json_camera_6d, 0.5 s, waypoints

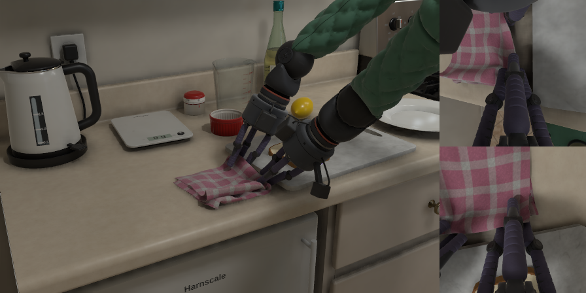R 40 34 991, -45 85 27, -75 -52 40, 23. L 95 62 926, -58 54 61, 62 -20 76, 19. Camera 443, -2 -92 -39
{"right": {"position": [0.040, 0.034, 0.991], "rotation": [-0.480, 0.030, -0.876, -0.755, -0.523, 0.396], "gripper": 0.023}, "left": {"position": [0.095, 0.062, 0.926], "rotation": [-0.537, -0.815, 0.218, 0.617, -0.204, 0.760], "gripper": 0.019}}

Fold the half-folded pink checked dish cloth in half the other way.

{"right": {"position": [0.047, 0.019, 0.985], "rotation": [-0.480, 0.037, -0.876, -0.755, -0.525, 0.392], "gripper": 0.030}, "left": {"position": [0.100, 0.051, 0.916], "rotation": [-0.543, -0.809, 0.223, 0.611, -0.200, 0.766], "gripper": 0.024}}
